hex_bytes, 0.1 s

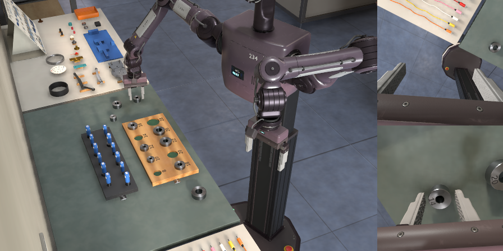R -272 1342 1935, 0 100 0, -99 0 -17, 48. L 213 950 1053, 0 100 0, -70 0 71, 110. Base. Camera 1350, -1 62 79, 100 1 0

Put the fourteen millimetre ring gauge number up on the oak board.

80380381180080080090A800800800800800800000800800800
